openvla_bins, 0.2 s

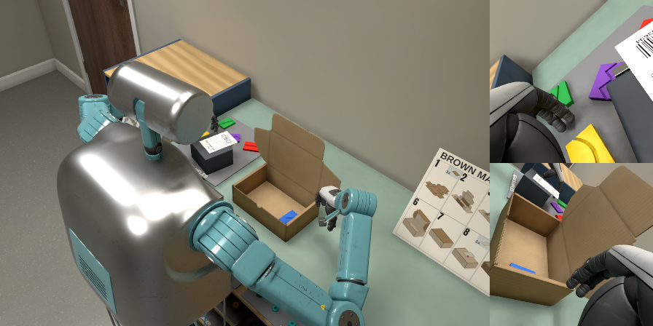R 228 147 1329, -2 64 77, -23 -75 62, 70, tips 15 5 124, 21 89 126, 4 89 125. L -149 -113 1787, 1 74 67, -66 51 -55, 77, tips 15 -1 125, 21 -95 125, 4 -92 125. Base. Camera 1146, 0 -74 -67

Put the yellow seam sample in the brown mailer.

128 128 128 128 128 128 185 128 128 128 128 128 128 128 128 128 129 136 136 128 128 128 156 128 125 128 128 131 128 128 131 128 128 128 128
